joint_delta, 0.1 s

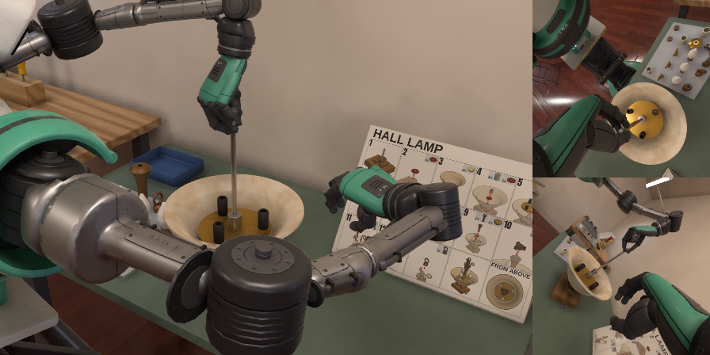R joints 83 83 -82 86 160 -70 -108, 491 -341 993, 34 47 -81, 0 86 50, 28, tips 15 25 124, 24 68 125, 6 69 125, -10 40 66, -21 39 60. L joints 113 0 -87 62 112 -107 -127, 492 -68 1073, 41 -9 -91, 89 -19 42, 1, tips 18 -38 124, 24 -56 126, 6 -52 125, -10 -43 56, -22 -42 51. Torso joints 237. Base. Camera -200 -813 1504, 64 61 -47, 69 -72 1

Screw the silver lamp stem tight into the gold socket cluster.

R499499499500500501500501t500500500i500500500m500500500r500500500l500500500 L501505500516475475318499t499488496i498507497m500504498r500500500l501501501 B500500500
